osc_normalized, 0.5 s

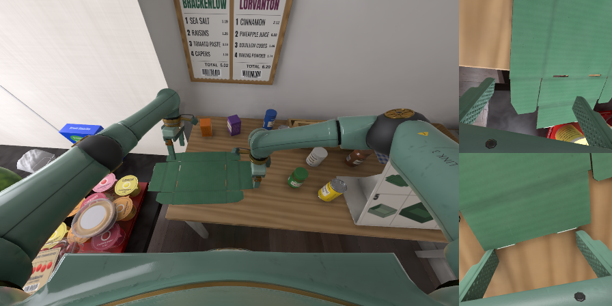R 430 -109 12, 0 -4 -100, 100 -3 0, 100. L 527 226 52, -34 3 -94, -94 8 34, 100. Base. Head 0 54. Camera 124 0 589, 58 0 -81, 0 -100 0

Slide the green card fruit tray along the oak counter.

[-0.090, 0.087, 0.000, -0.010, -0.001, -0.079, -0.82, 0.000, 0.000, 0.000, 0.000, 0.000, 0.000, -0.82, 0.000, 0.000, 0.000, 0.000, 0.000]
